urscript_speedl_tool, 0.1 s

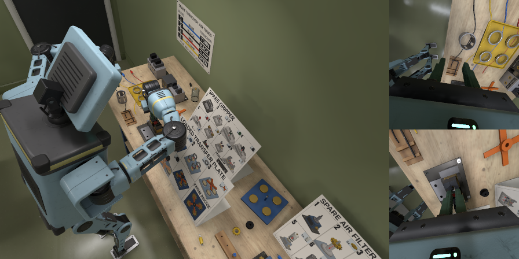R -151 1055 900, 0 100 1, 91 0 41, 8. L -387 998 1065, 1 100 0, 86 -1 51, 41. Base. Camera 1170, 5 79 62, 100 -6 0

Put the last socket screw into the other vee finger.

speedl(in_tool([-0.001, 0.000, 0.011, 0.00, 0.00, 0.00]), a=5) # right
rq_move(255) # right
speedl(in_tool([0.000, 0.000, 0.000, 0.00, 0.00, 0.00]), a=5) # left
rq_move(159) # left
set_base([0.000, 0.000, 0.00])
